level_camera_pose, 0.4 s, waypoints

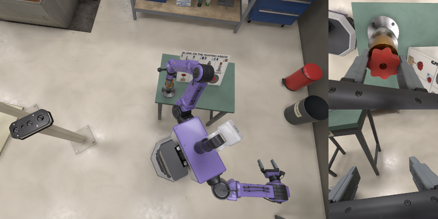R 836 1334 8, 0 46 89, 100 0 0, 94. L 88 1211 636, -1 100 0, 30 0 95, 53. Base. Camera 1448, 3 95 30, 100 -3 0
R709833252500546589600500500094 L522803409499600500530500595053 B500500500

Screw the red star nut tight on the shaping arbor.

R709834252500546589600500500094 L522803409499600500532500595094
